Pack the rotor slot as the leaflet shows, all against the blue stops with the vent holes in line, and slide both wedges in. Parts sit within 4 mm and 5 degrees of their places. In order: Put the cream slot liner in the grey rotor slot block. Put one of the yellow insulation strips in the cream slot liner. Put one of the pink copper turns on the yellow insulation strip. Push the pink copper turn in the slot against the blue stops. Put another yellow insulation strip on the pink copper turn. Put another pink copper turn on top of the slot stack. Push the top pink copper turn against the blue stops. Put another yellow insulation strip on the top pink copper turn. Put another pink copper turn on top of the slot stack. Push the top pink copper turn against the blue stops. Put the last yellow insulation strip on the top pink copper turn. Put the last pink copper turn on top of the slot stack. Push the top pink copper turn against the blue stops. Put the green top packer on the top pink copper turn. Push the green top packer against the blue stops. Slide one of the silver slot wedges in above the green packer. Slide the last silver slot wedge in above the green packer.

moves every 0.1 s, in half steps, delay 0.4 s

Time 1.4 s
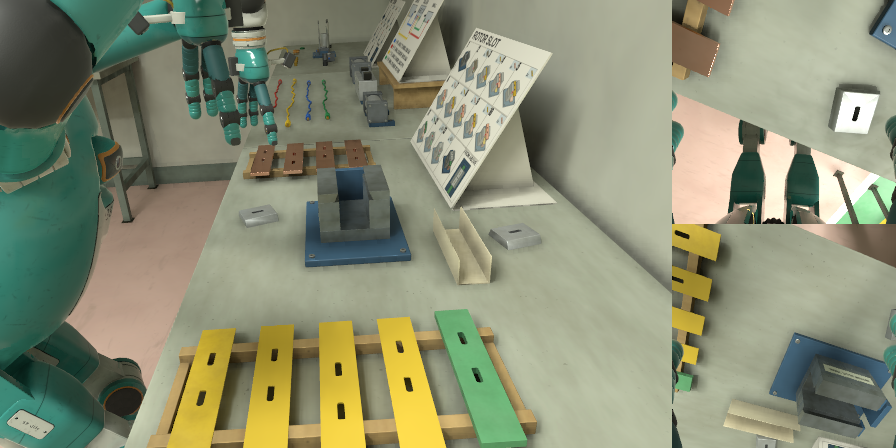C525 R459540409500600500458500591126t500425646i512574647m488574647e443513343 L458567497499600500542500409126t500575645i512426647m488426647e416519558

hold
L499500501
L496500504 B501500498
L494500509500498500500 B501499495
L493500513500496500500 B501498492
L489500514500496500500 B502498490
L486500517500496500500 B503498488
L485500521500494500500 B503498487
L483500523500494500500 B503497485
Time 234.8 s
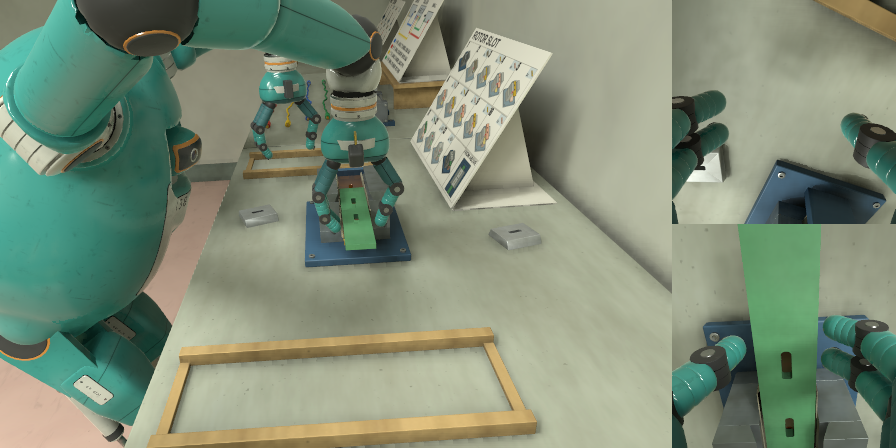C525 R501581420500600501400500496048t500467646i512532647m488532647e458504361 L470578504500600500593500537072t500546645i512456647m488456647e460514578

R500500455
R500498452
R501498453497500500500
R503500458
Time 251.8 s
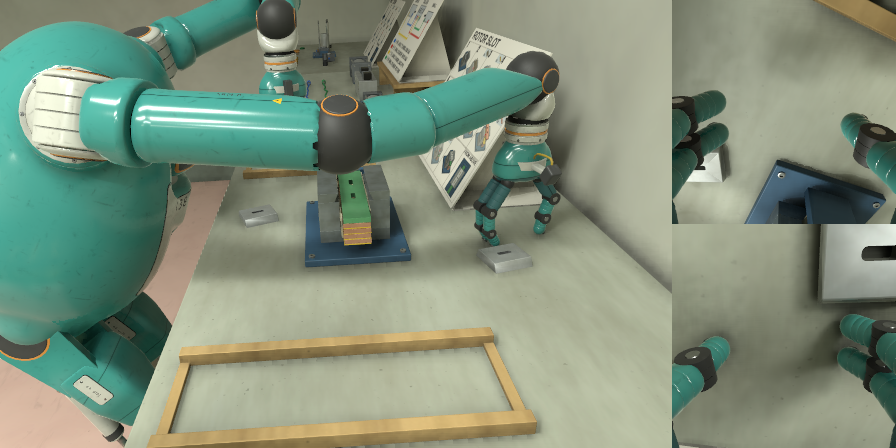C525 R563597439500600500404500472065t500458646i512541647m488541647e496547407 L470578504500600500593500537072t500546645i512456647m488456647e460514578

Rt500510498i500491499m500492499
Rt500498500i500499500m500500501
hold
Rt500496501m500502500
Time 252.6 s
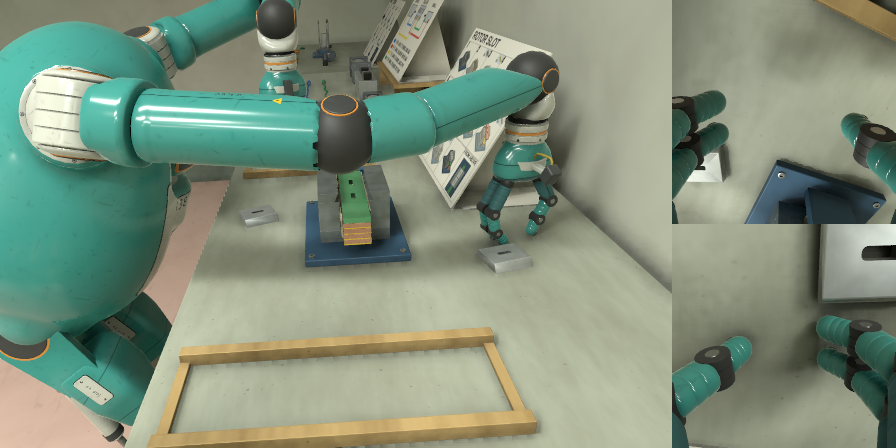C525 R563597439500600500404500472042t500470645i512529646m488530647e496547407 L470578504500600500593500537072t500546645i512456647m488456647e460514578

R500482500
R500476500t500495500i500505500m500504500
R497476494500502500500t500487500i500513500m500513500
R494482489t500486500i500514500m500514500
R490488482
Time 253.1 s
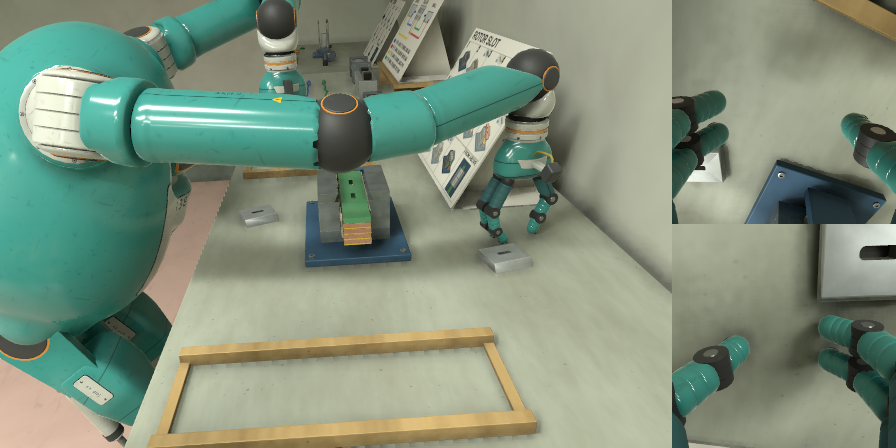C525 R563596439500600500404500472044t500469645i512530646m488530646e496546407 L470578504500600500593500537072t500546645i512456647m488456647e460514578

R486496475m500505500
R484500470
R484502470500502500500
R486502472
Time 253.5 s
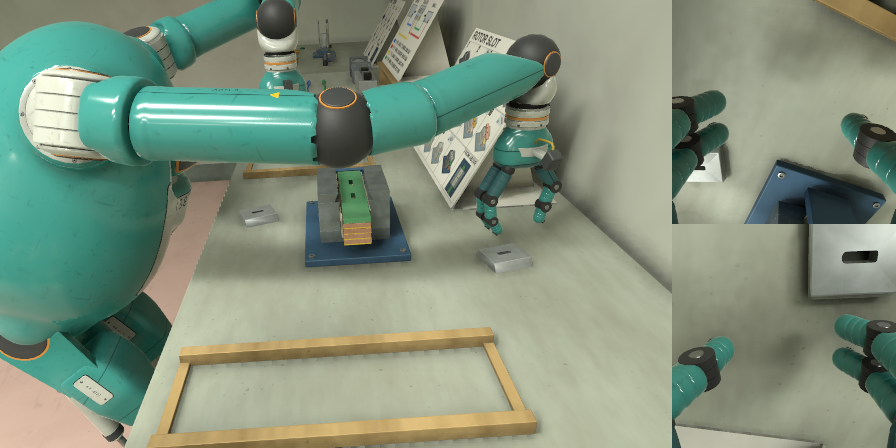C525 R563591437500600500404500472067t500457646i512541646m488541646e496544405 L470578504500600500593500537072t500546645i512456647m488456647e460514578

R486500472
R486500472
R484502473
R486502475501502501500
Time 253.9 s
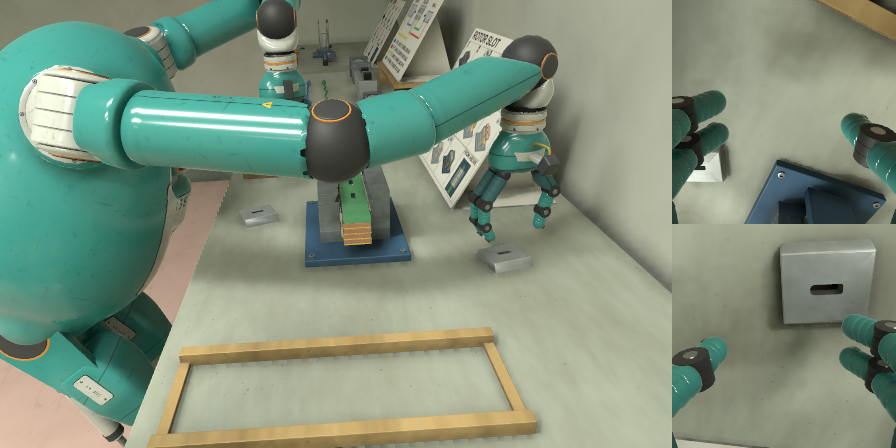C525 R559591430501600500404501473072t500455645i512544646m488544646e494546395 L470578504500600500593500537072t500546645i512456647m488456647e460514578

R489500477
R491500486
R494502492
hold
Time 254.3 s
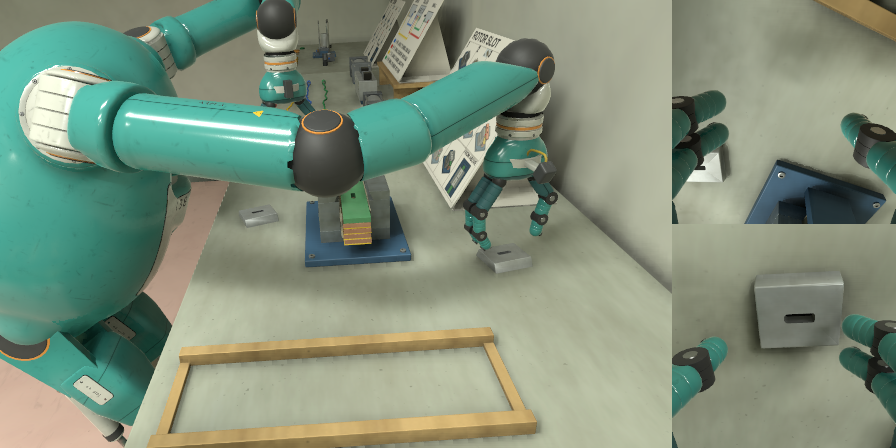C525 R556592425500600500404500473072t500455645i512544646m488544646e492547390 L470578504500600500593500537072t500546645i512456647m488456647e460514578

hold
hold
hold
R499504501
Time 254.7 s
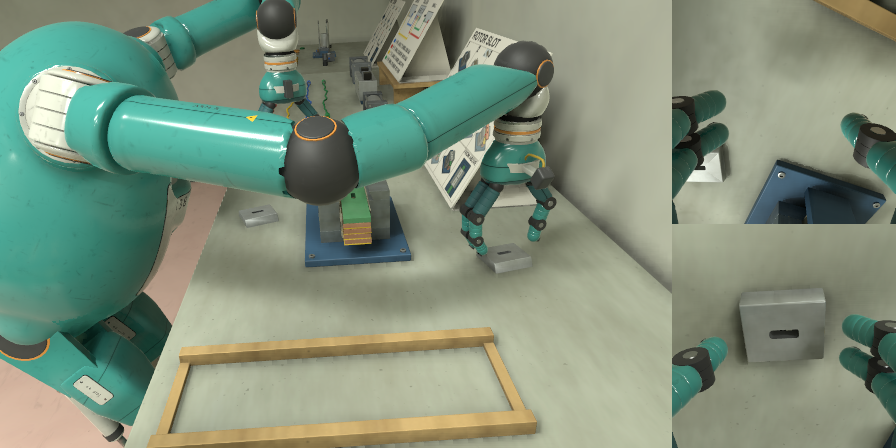C525 R554592422500600500403500474072t500455645i512544646m488544646e491548386 L470578504500600500593500537072t500546645i512456647m488456647e460514578

R500506500
R501510501
R501510501
R500512500
R499514499
R500514500
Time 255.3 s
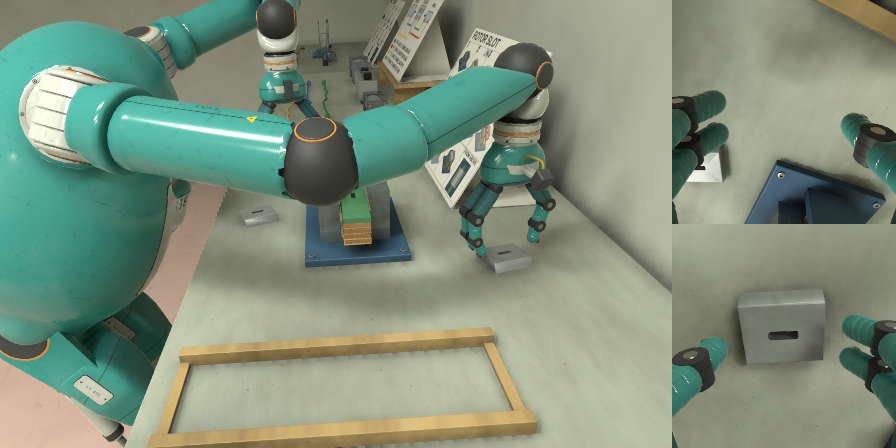C525 R555592422500600501403500474072t500455645i512544646m488544646e491548386 L470578504500600500593500537072t500546645i512456647m488456647e460514578

R500512500
R500510500
R500506500
R501504501
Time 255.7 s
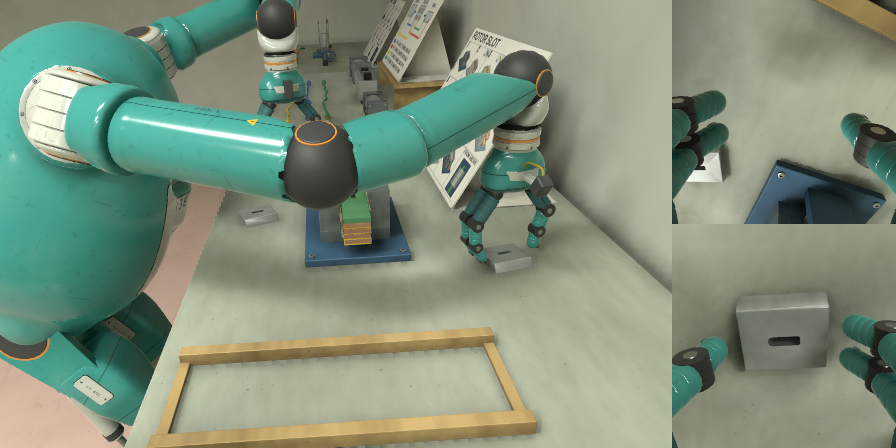C525 R554595422500600501403500474072t500455645i512544646m488544646e490549386 L470578504500600500593500537072t500546645i512456647m488456647e460514578

hold
R500500500
hold
hold
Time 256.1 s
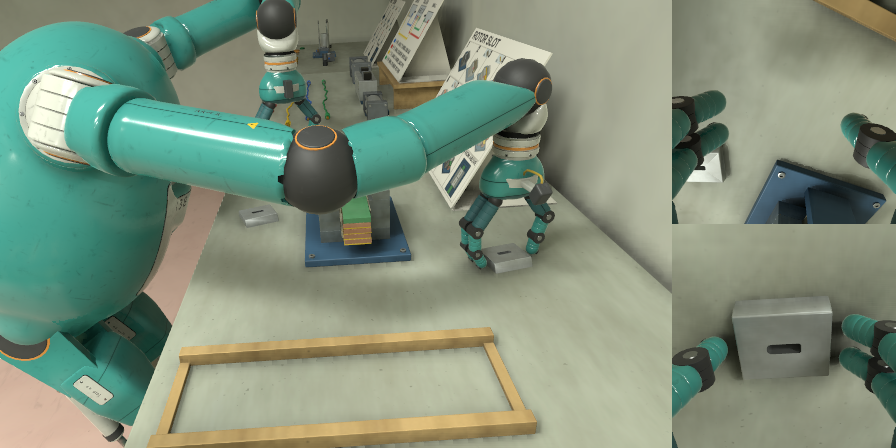C525 R555597422500600501403500474072t500455645i512544646m488544646e490550386 L470578504500600500593500537072t500546645i512456647m488456647e460514578

Rt500504500i500496500m500496500
Rt500512500i500488500m500488500
Rt500512500i500488500m500488500
Rt500501500i500499500m500499500
Rt500506499i500496499m500496499
Rt500515497i500490498m500490498
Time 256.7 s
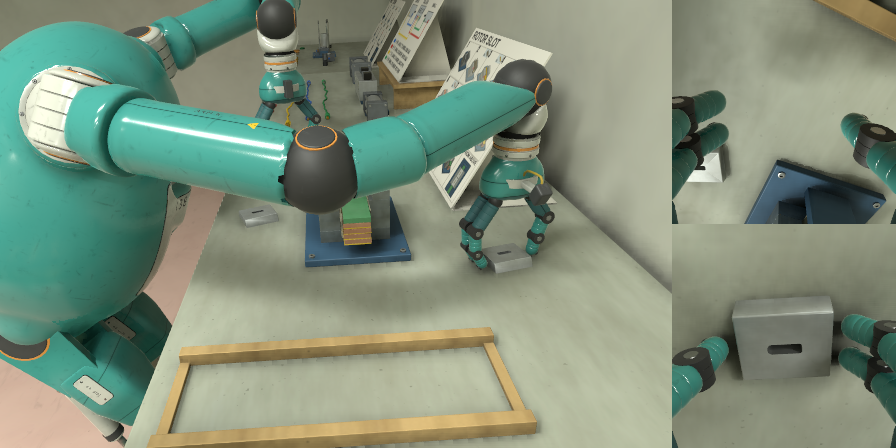C525 R555597422500600501403500474069t500456645i512542646m488542646e490550386 L470578504500600500593500537072t500546645i512456647m488456647e460514578

Rt500523494i500483497m500483497
Rt500521495
Rt500522495i500481497m500481497
hold
hold
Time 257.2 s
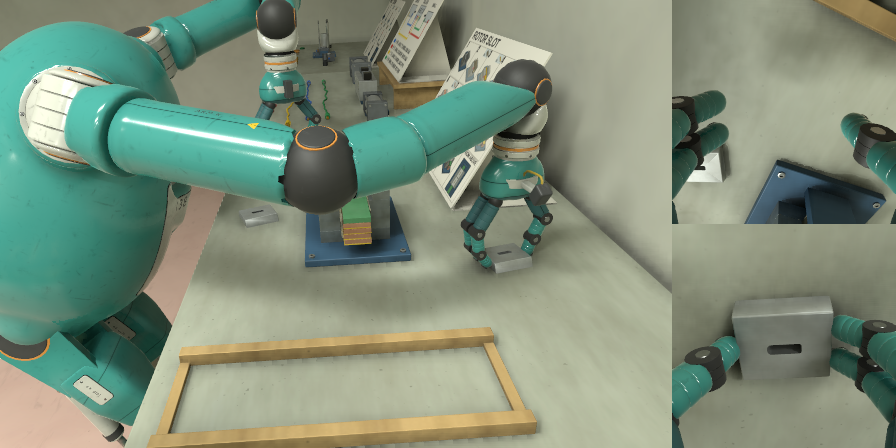C525 R555597422500600501403500474055t500464645i512536646m488536646e490550386 L470578504500600500593500537072t500546645i512456647m488456647e460514578

Rt500523494
R500498500
R500496500
R499492501
R499490501
R500488500
R500488500
R500488500
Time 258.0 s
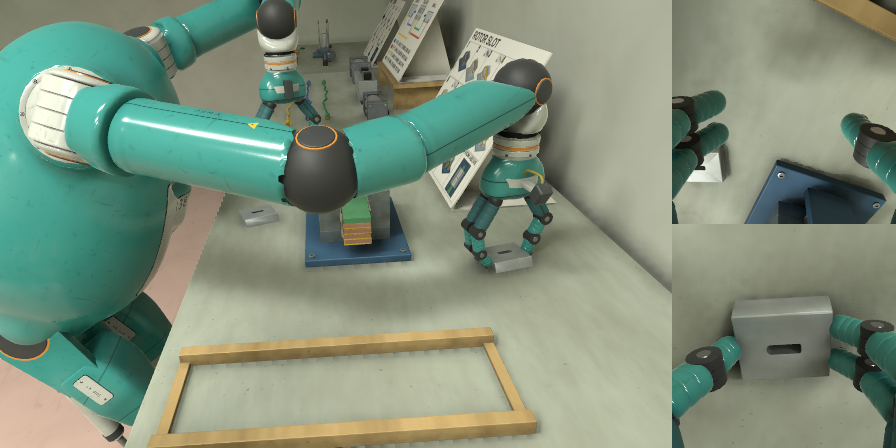C525 R555597422500600500403500474054t500464645i512535646m488535647e490550386 L470578504500600500593500537072t500546645i512456647m488456647e460514578

R500490500
R501492499
hold
R500496500
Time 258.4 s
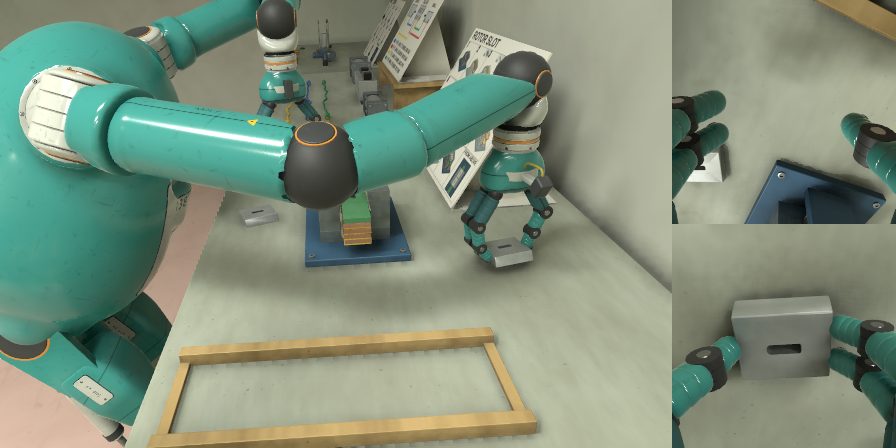C525 R554594423500600500403500474054t500464645i512535646m488535647e490549386 L470578504500600500593500537072t500546645i512456647m488456647e460514578

hold
R500498500
hold
hold
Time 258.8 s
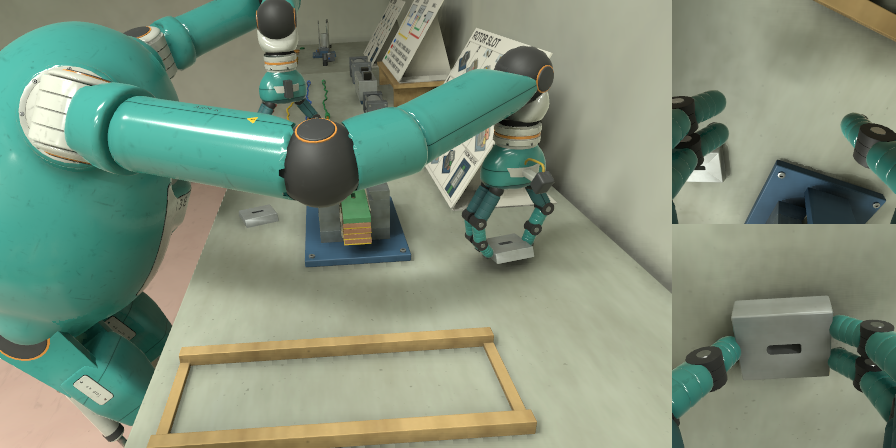C525 R555593422500600501403500474054t500464645i512535646m488535647e491548386 L470578504500600500593500537072t500546645i512456647m488456647e460514578

R500494500500498500500
R496488501500496500500
R492480500500492500500
R487472501500490500500
R487464501500486500500
R484460502500484500500e497474489
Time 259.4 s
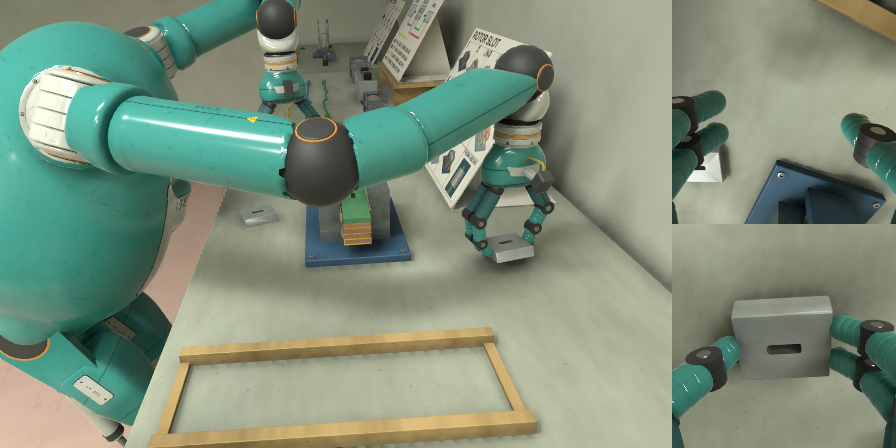C525 R555593422500600501404500474054t500464645i512535646m488535647e491548386 L470578504500600500593500537072t500546645i512456647m488456647e460514578

R483458503500484500500e496462484
R482458504500482500500e494462486
R480460503499482501500e493462487
R479462502500482500500e493462484
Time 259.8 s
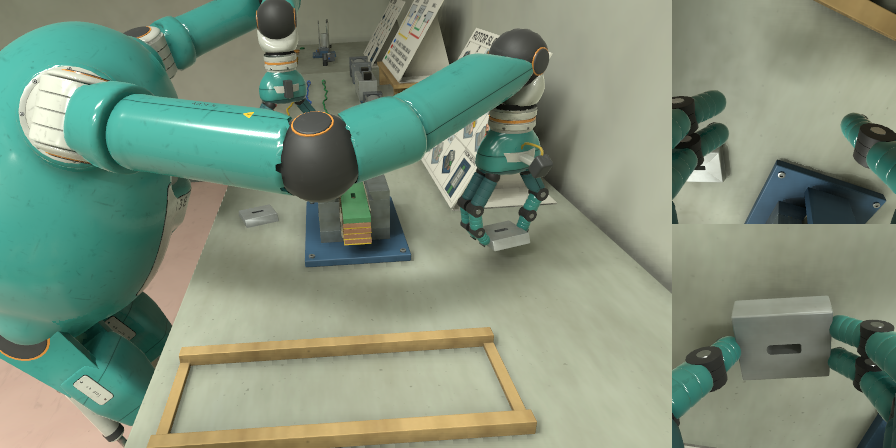C525 R552586423500600501406500465054t500464645i512535646m488535647e490544383 L470578504500600500593500537072t500546645i512456647m488456647e460514578

R476468502500480500500e490466482
R470472502500476500500
R463480506500472500500
R458490506501470501500e484490476
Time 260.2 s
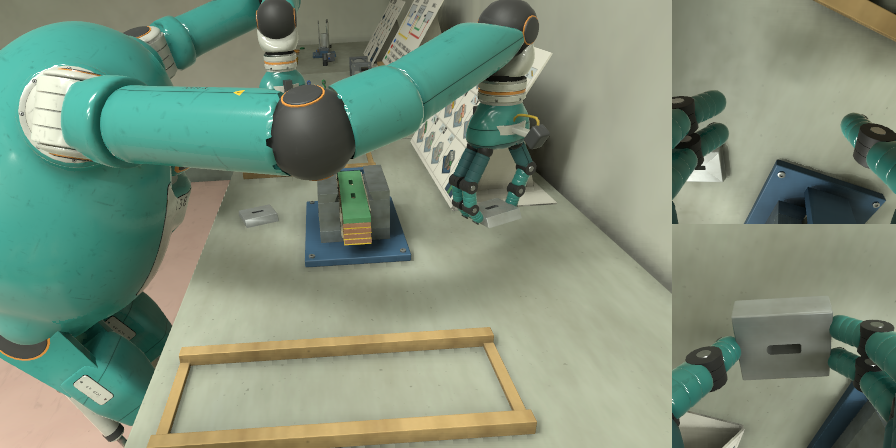C525 R548578423500600500411500454054t500464645i512535646m488535647e489537381 L470578504500600500593500537072t500546645i512456647m488456647e460514578

R452494506501468501500e483480475
R451498507500466500500e483482475
R448504507499466501500
R451498507501466501500
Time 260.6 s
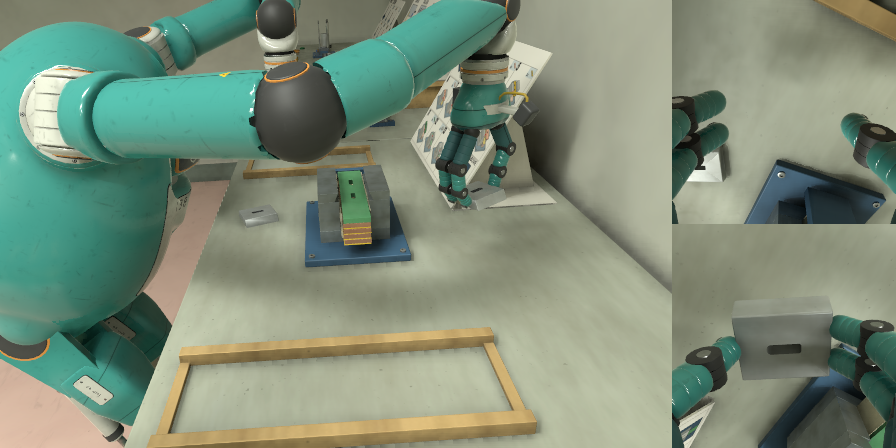C525 R542572424501600500421501439054t500464645i512535646m488535647e487533377 L470578504500600500593500537072t500546645i512456647m488456647e460514578

R449496506501466501500
R449500506500466500500
R449500506500466500500
R449500509500466503500
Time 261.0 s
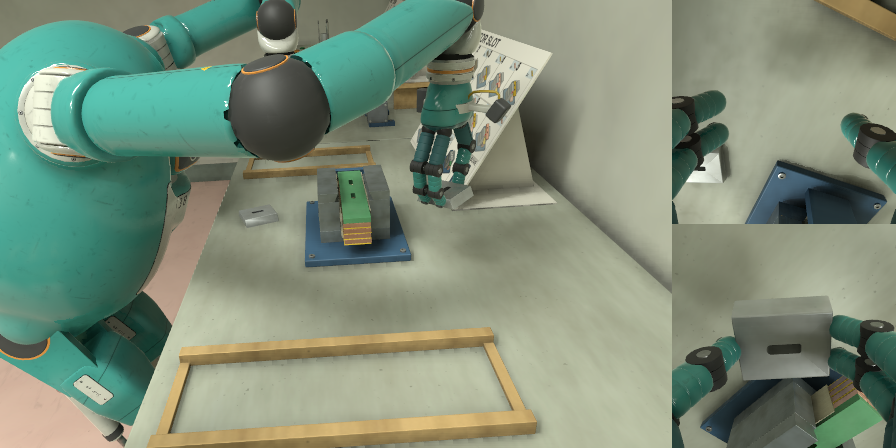C525 R531572425500600500438500421054t500464645i512535646m488535647e483530371 L470579504500600500593500537072t500546645i512456647m488456647e460514578

R451500507500466503500
R451500507500466500500
R451500507500466500500
R451502507500466500500
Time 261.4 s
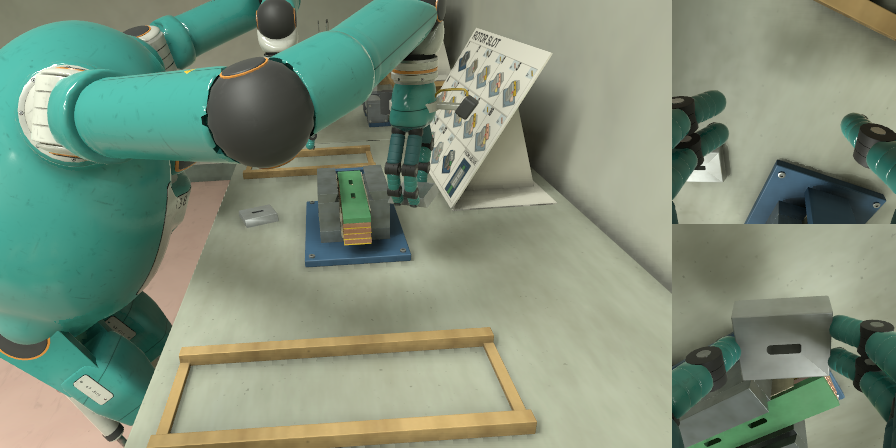C525 R520572427501600500461500408054t500464645i512535646m488535647e479530366 L470578504500600500593500537072t500546645i512456647m488456647e460514578

R458504506501472501500
R466508503501480501500
R479512502499488501500
R489514503499494501500
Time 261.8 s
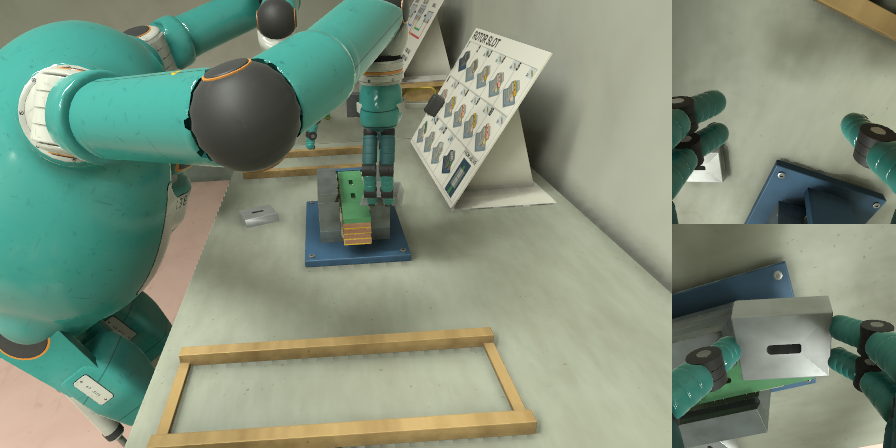C525 R509572428500600500485500401054t500464645i512535646m488535647e476529363 L470578504500600500593500537072t500546645i512456647m488456647e460514578

R493514504
R493512501
R496508499
R499506499
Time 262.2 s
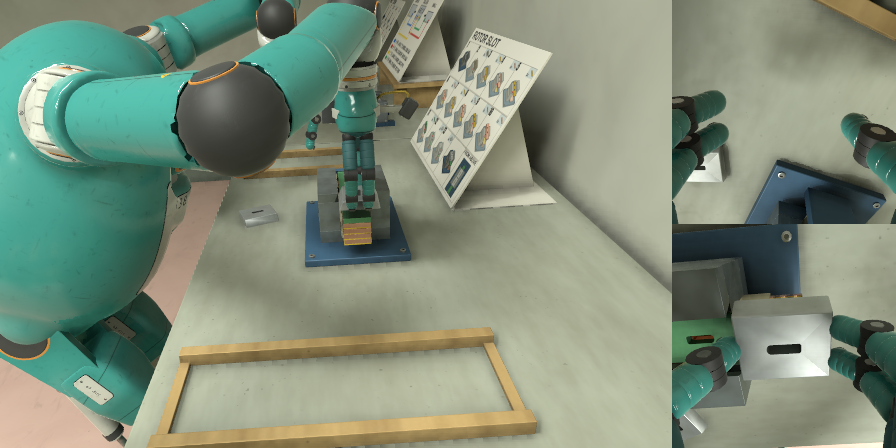C525 R501574429500600500502500400054t500464645i512535646m488535647e475530361 L470578504500600500593500537072t500546645i512456647m488456647e460514578

hold
hold
hold
hold
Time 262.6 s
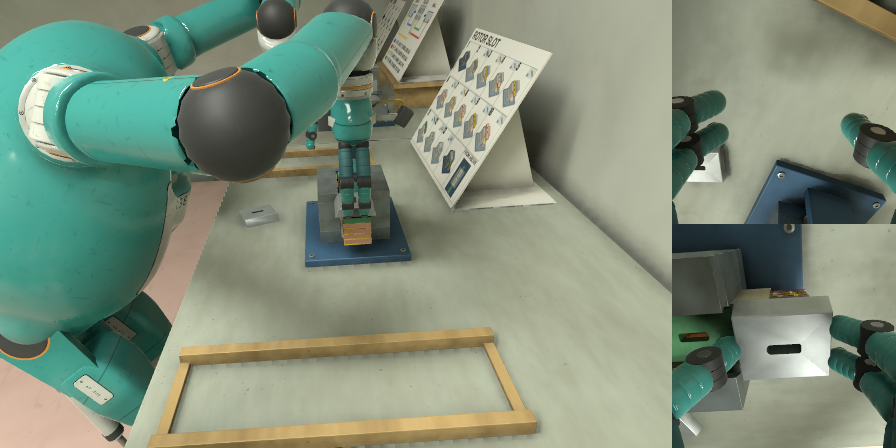C525 R500577429500600500502500400054t500464645i512535646m488535647e474531360 L470578504500600500593500537072t500546645i512456647m488456647e460514578

R501498501501498499500
R503498503
R503498503
hold
R500498503499500499500
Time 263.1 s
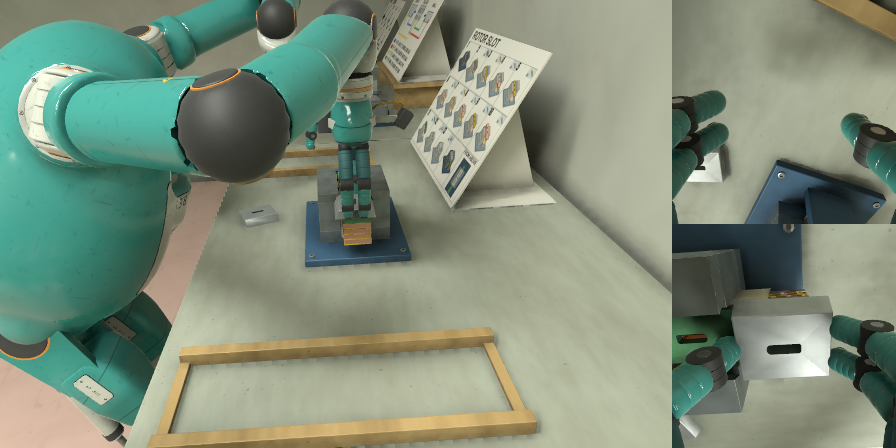C525 R500577430500600500503500400054t500464645i512535646m488535647e474531360 L470578504500600500593500537072t500546645i512456647m488456647e460514578

hold
hold
hold
hold
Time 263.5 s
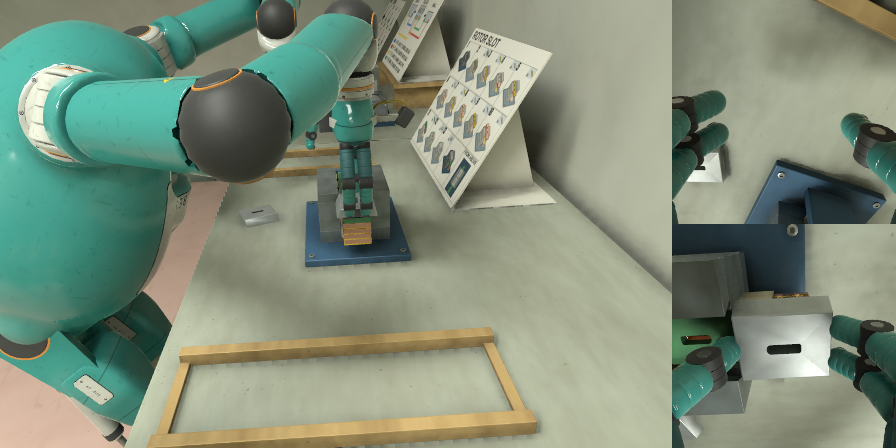C525 R501577430501600500503500400054t500464645i512535646m488535647e475531361 L470578504500600500593500537072t500546645i512456647m488456647e460514578

hold
R500502500
hold
R499500501
hold
R500498503
R499498504
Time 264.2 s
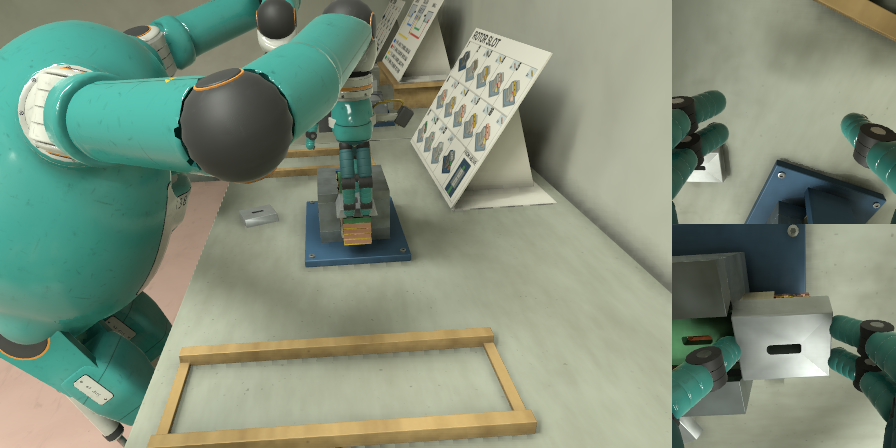C525 R501577430501600500503500400054t500464645i512535646m488535647e475531361 L470578504500600500593500537072t500546645i512456647m488456647e460514578

R499500504
R500500503
R500500503
R500498503
hold
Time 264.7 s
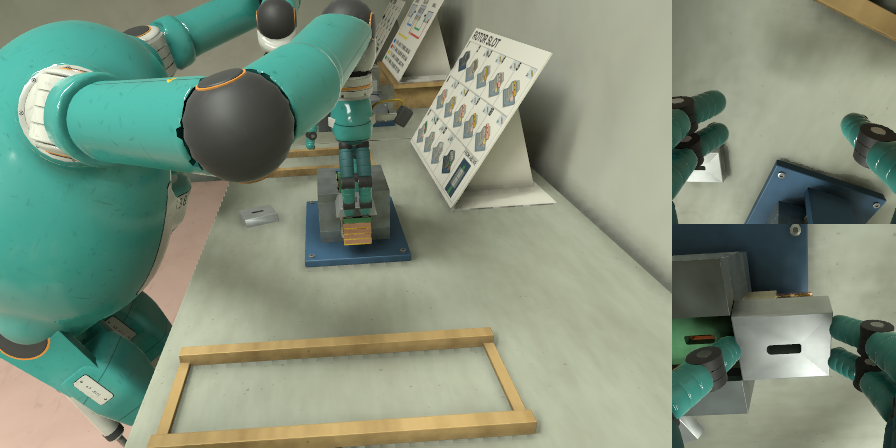C525 R500577431501600500503500400054t500464645i512535646m488535647e475531361 L470578504500600500593500537072t500546645i512456647m488456647e460514578

R500500503
hold
hold
hold
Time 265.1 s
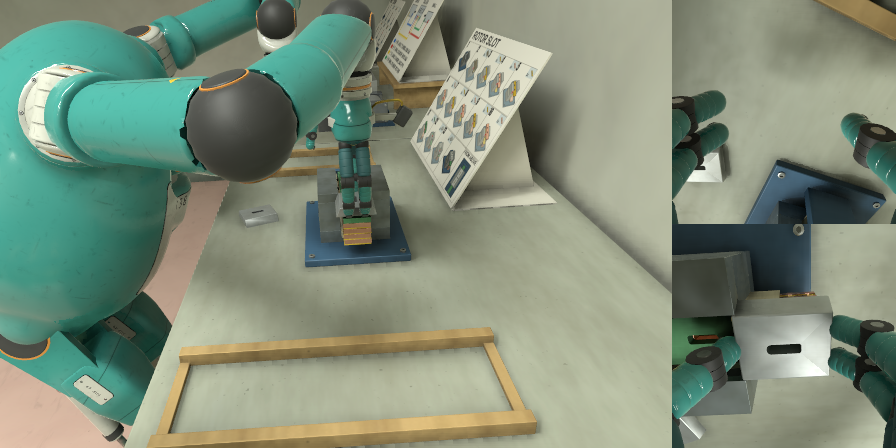C525 R500577431501600500503500400054t500464645i512535646m488535647e476531362 L470578504500600500593500537072t500546645i512456647m488456647e460514578

hold
R500498503
R499500507
R499500510
R500500511
R500498511
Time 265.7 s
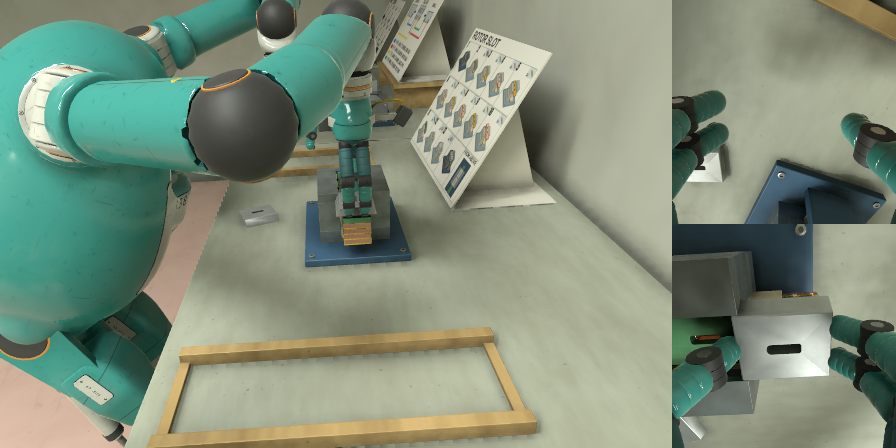C525 R500577432501600500503500400054t500464645i512535646m488535647e476531362 L470578504500600500593500537072t500546645i512456647m488456647e460514578

R499498513
R499498513
R499498513
R500498514
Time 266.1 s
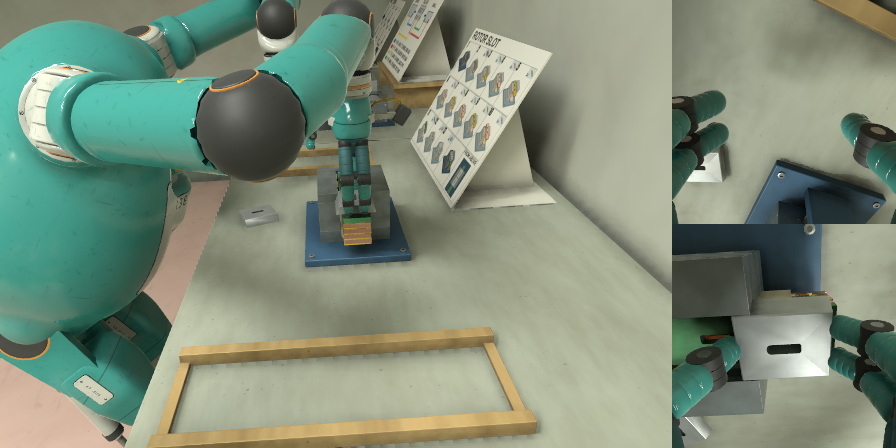C525 R500577434501600500503500400054t500464645i512535646m488535647e477532364 L470578504500600500593500537072t500546645i512456647m488456647e460514578

R500500514
R499500513
R499500513
R499500513
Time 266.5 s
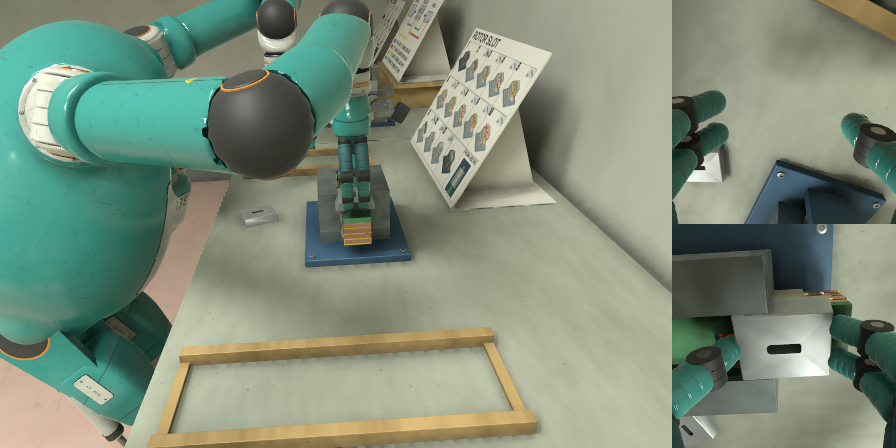C525 R500577437501600500503500400054t500464645i512535646m488535647e480532366 L470578504500600500593500537072t500546645i512456647m488456647e460514578

R499498513
R499498513
R499498513
R499498513e507496510
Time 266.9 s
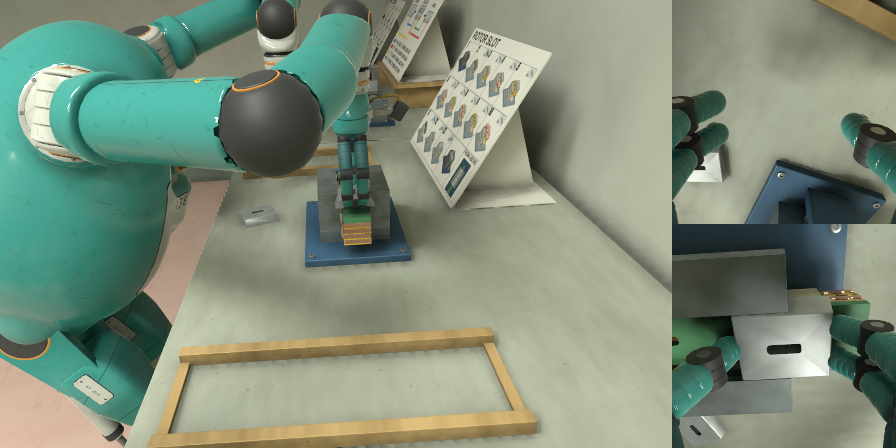C525 R500577440501600500503500400054t500464645i512535646m488535647e481533368 L470578504500600500593500537072t500546645i512456647m488456647e460513578

R499500513e506494508
R499500510
R500498508
hold
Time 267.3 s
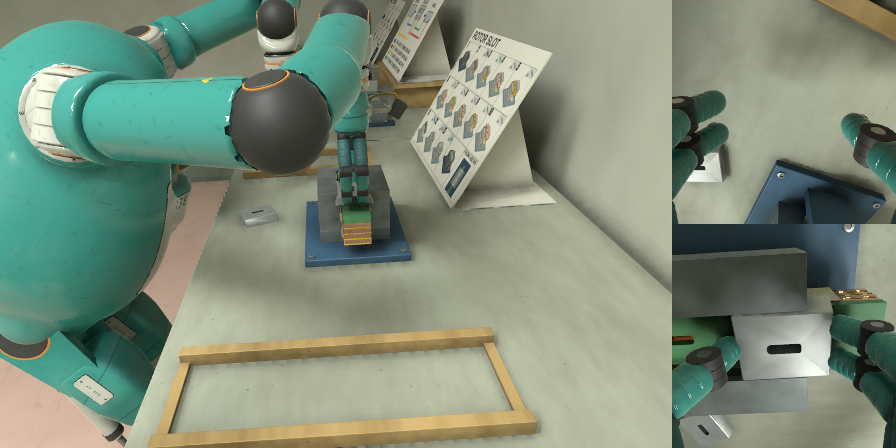C525 R500577442501600500503500400054t500464645i512535646m488535647e483533371 L470578504500600500593500537072t500546645i512456647m488456647e460514578

hold
hold
R500500503
hold
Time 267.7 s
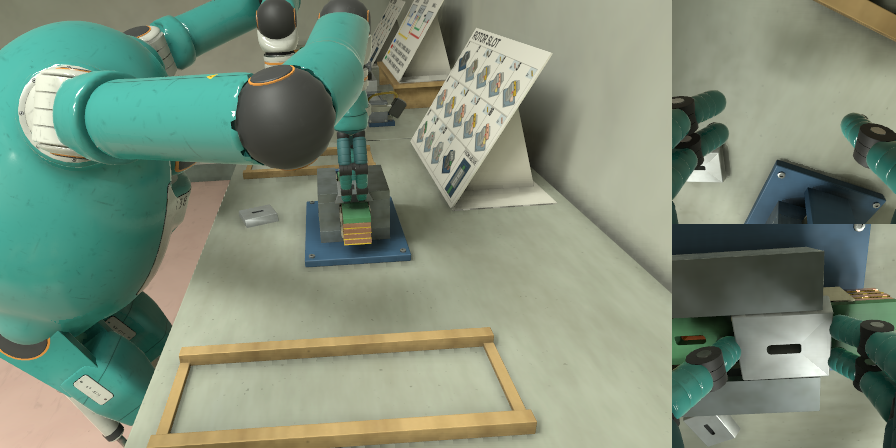C525 R500577444501600500503500400054t500464645i512535646m488535647e484532372 L470578504500600500593500537072t500546645i512456647m488456647e460514578

R500498506
R500498508
R499500510
R497500511
R499498513
R499498513
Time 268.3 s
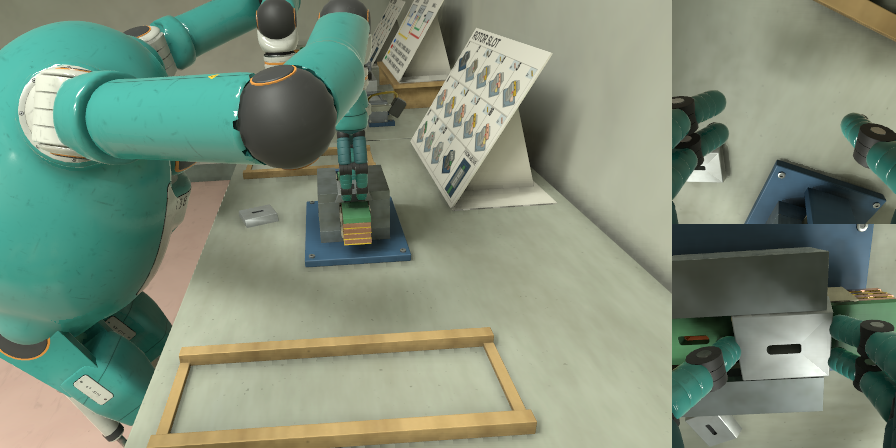C525 R500577445501600500503500400054t500464645i512535646m488535647e485532374 L470578504500600500593500537072t500546645i512456647m488456647e460514578

R499500513
R499500513
R500498514
R499498516
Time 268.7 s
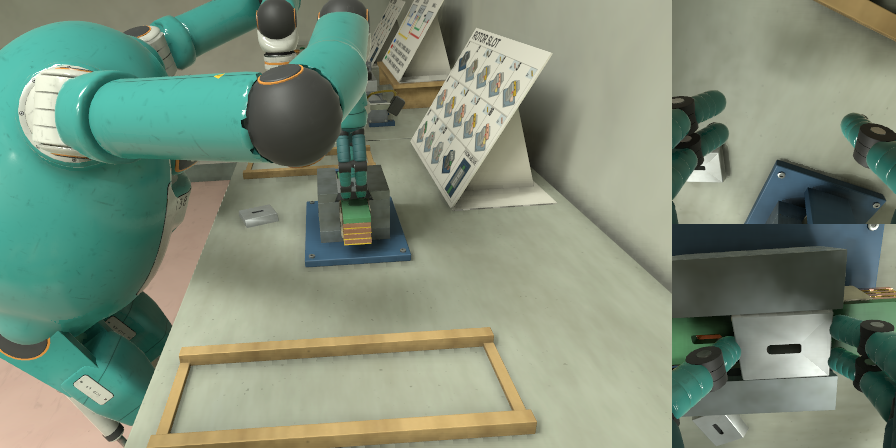C525 R500577448501600500503500400054t500464645i512535646m488535647e486533376 L470578504500600500593500537072t500546645i512456647m488456647e460514578

R499498516
R499498513
R499498513
R499500513
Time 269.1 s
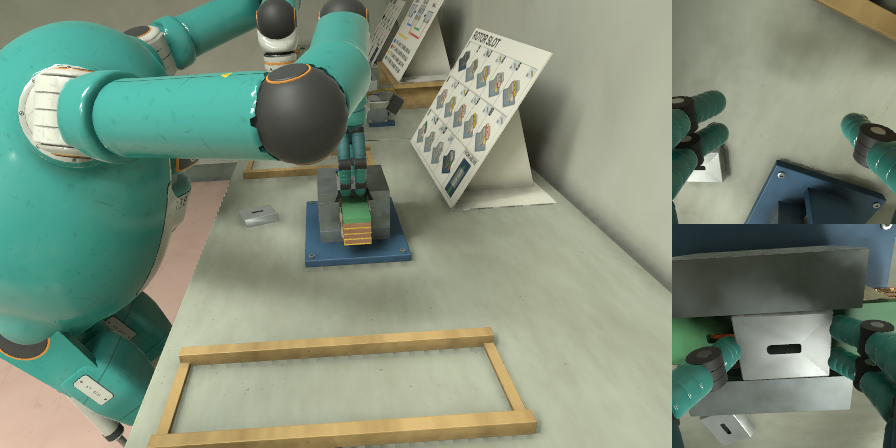C525 R500577450501600500503500400054t500464645i512535646m488535647e487533378 L470578504500600500593500537072t500546645i512456647m488456647e460514578

R499500513
R499498513
R499498513
R500498514
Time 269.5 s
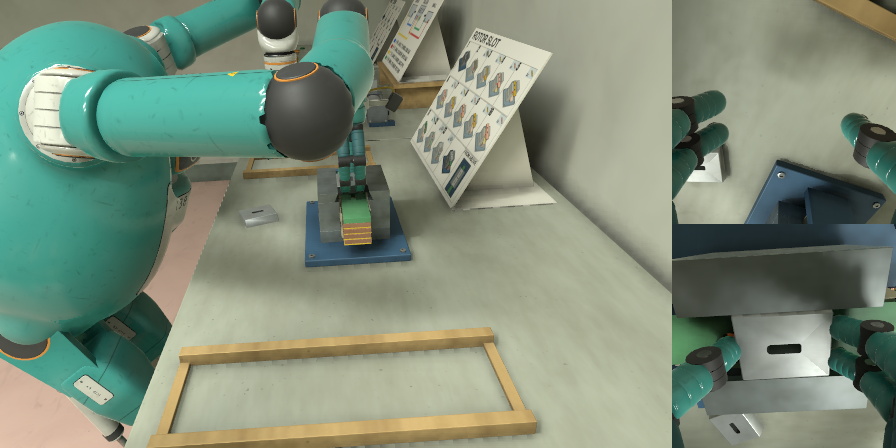C525 R499577453501600500503500400054t500464645i512535646m488535647e489533381 L470578504500600500593500537072t500546645i512456647m488456647e460514578

R500498514
R499500513
R499500513
R499498510
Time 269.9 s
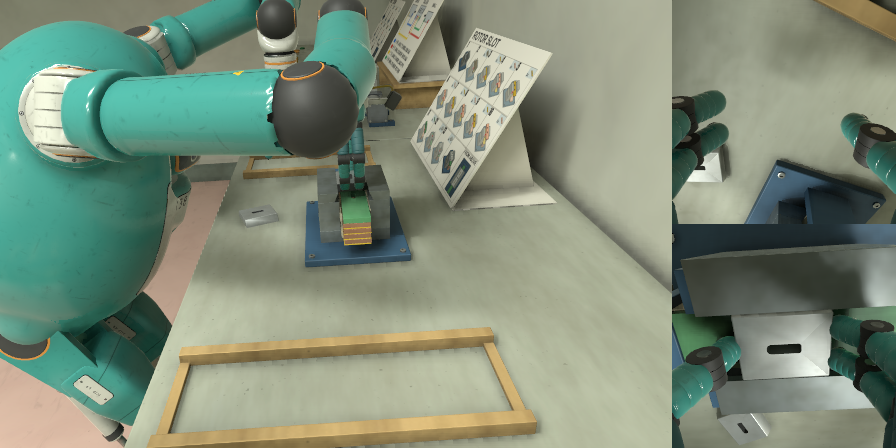C525 R499577456501600500503500400054t500464645i512535646m488535647e490533383 L470578504500600500593500537072t500546645i512456647m488456647e460514578

R499498507
R500500506
R500500506
R500498506
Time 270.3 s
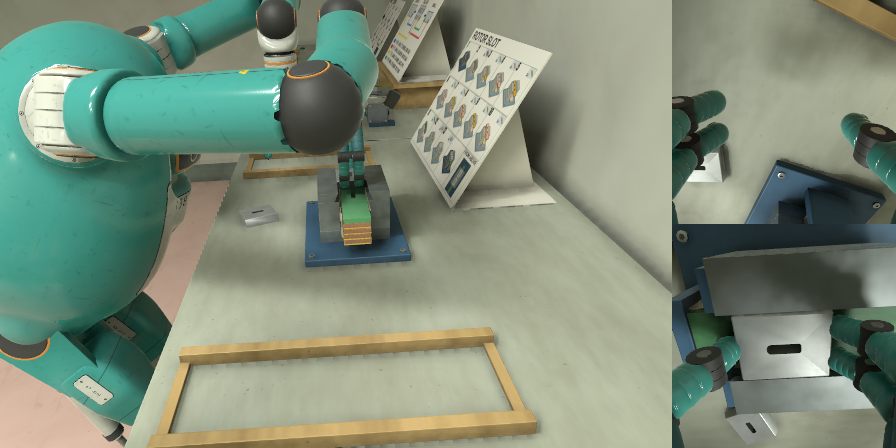C525 R499577459501600500503500400054t500464645i512535646m488535647e491534386 L470578504500600500593500537072t500546645i512456647m488456647e460514578

hold
R500500503
R500500503
hold
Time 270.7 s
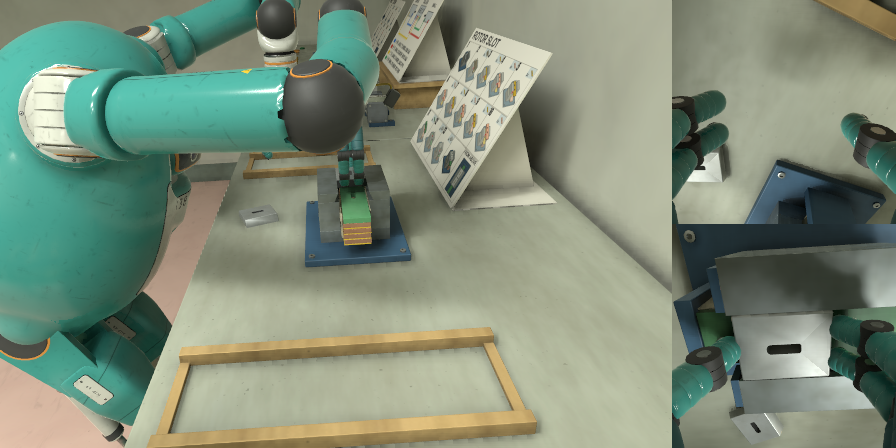C525 R499577460501600500503500400054t500464645i512535646m488535647e492534387 L470578504500600500593500537072t500546645i512456647m488456647e460514578

hold
R499500501t500511498i500491498m500491498
Rt500501500i500499500m500499500
Rt500498500i500501500m500501500
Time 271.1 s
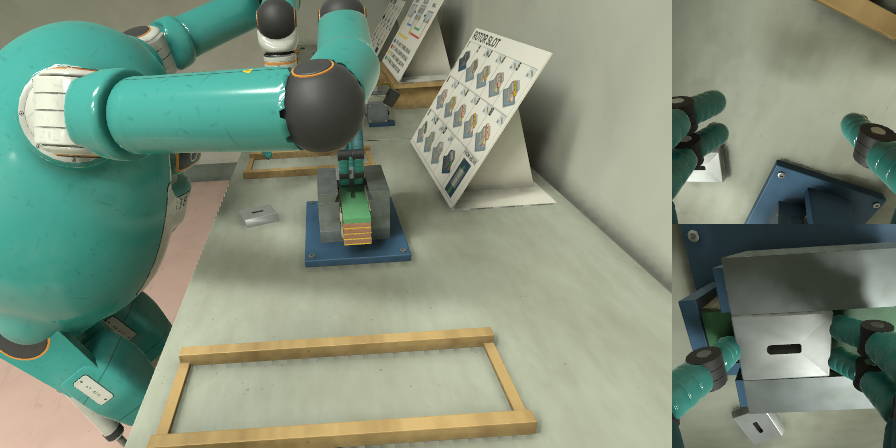C525 R499577461501600500503500400054t500464645i512535646m488535647e492534388 L470578504500600500593500537072t500546645i512456647m488456647e460514578

Rt500497500i500502500m500502500
Rt500496500i500503500m500503500
Rt500493500i500507500m500507500
hold
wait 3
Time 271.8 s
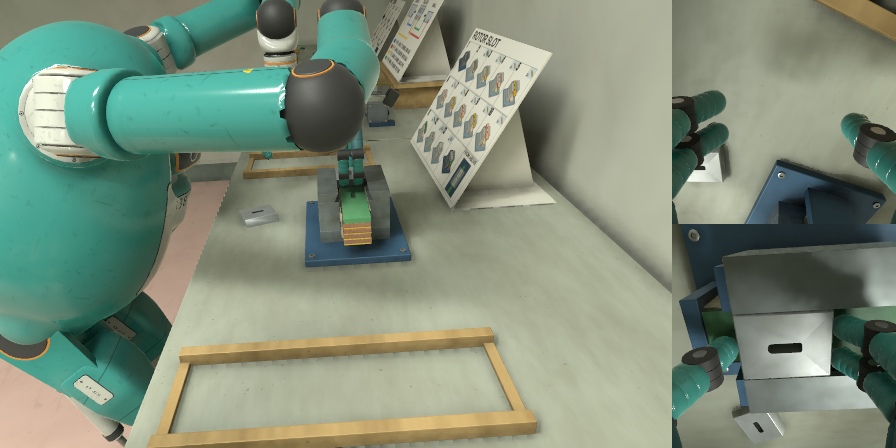C525 R499577461501600500503500400061t500460645i512539647m488539647e492534388 L470578504500600500593500537072t500546645i512456647m488456647e460514578

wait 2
R500496500 L504500507
R500490500 L506498517
R501480501e497474494 L510496532
R500472500e496460499 L513492547
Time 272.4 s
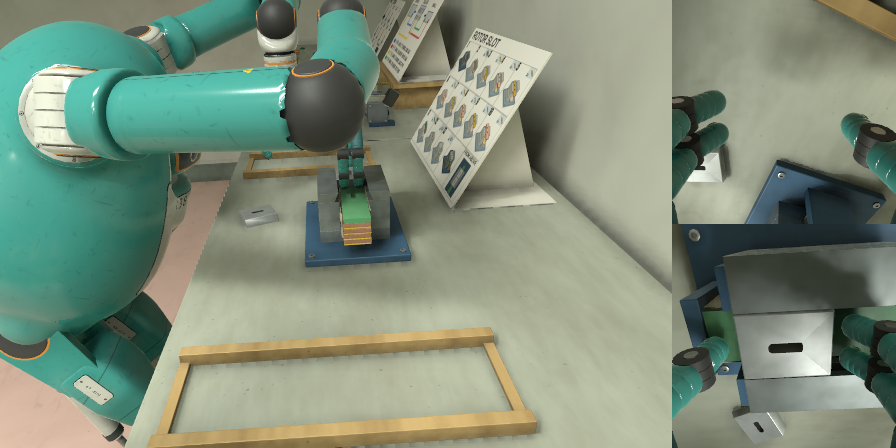C525 R499577461501600500503500400072t500455645i512544647m488544647e492534388 L470578504500600500593500537072t500546645i512456647m488456647e460514578

R494470503501504501500e496466499 L516490558
R487474504501510501500 L519490564
R479484507499518501500 L520492568
R472496509499526501500 L520492571
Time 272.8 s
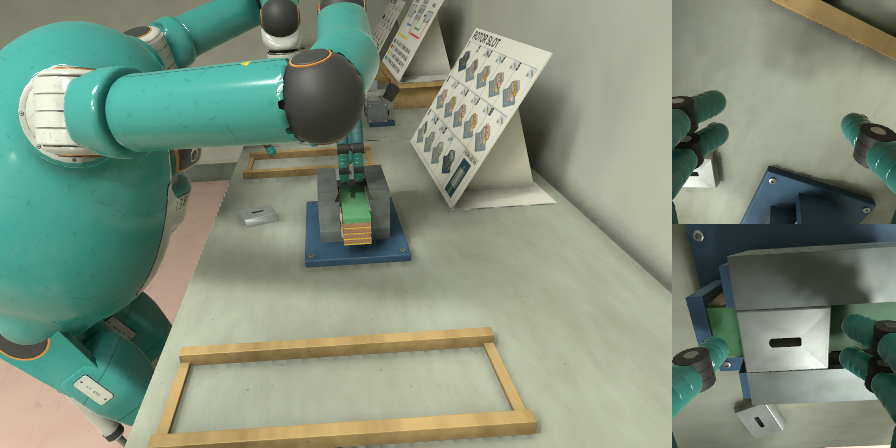C525 R499574461501600500503500400072t500455645i512544647m488544647e492531388 L472578509500600500593500537072t500546645i512456647m488456647e458514581

R466502509500530500500 L519492572
R462504507500532500500 L517492571e449498534
R460506509500532500500 L519492564e459498524
R460506509500532500500 L517494554e468500519
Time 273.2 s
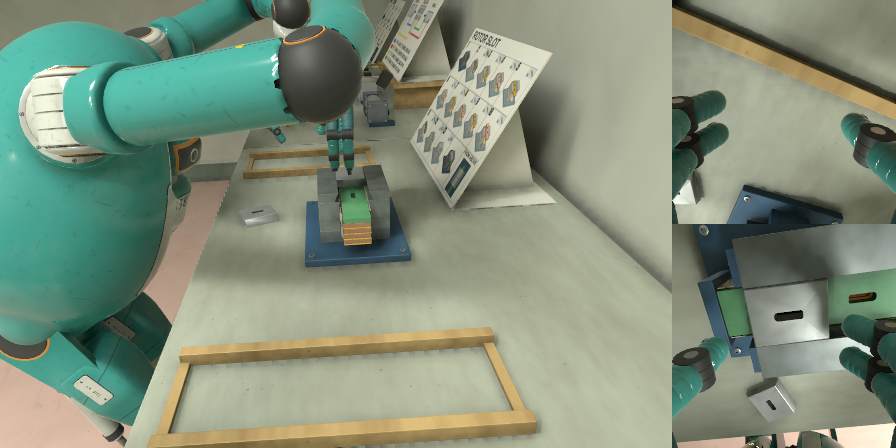C525 R496569462500600500493500400072t500455645i512544647m488544647e491526389 L476576523500600499593500537072t500546645i512456647m488456647e448515591

R460506509500532500500 L513496538e479502513
R460504512501532501500 L509496523e489500506
R462506510501532501500 L504498510e496498501
R462506507500532500500 L500500503
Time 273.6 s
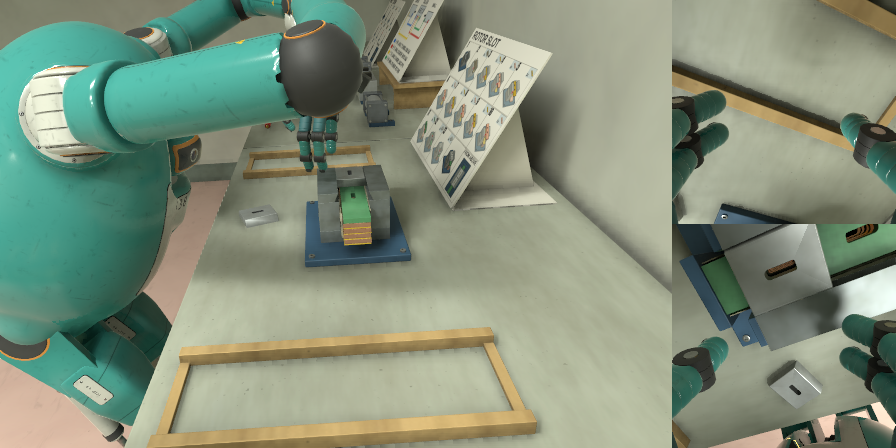C525 R486571464500600500467500406072t500455645i512544647m488544647e492524391 L480574539500600499593500537072t500546645i512456647m488456647e436515600

R460504509500532500500
R460506509499532501500
R463508509499530501500
R466512509501530501500
